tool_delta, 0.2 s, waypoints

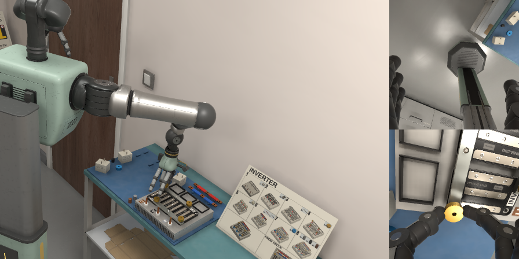R 32 1149 1530, -5 99 -10, -48 -11 -87, 18, tips 0 -19 144, 23 86 141, 0 17 146, -23 88 141. L -524 692 1795, 0 100 0, 94 0 -33, 126, tips 0 76 145, 23 -74 147, 0 -74 147, -23 -74 147. Base. Camera 1239, 7 49 87, 99 -14 0

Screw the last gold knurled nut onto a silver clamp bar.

R500501500499494553486t500512495i500495503m500483493r500495503 L500500500500500500500 B500500500
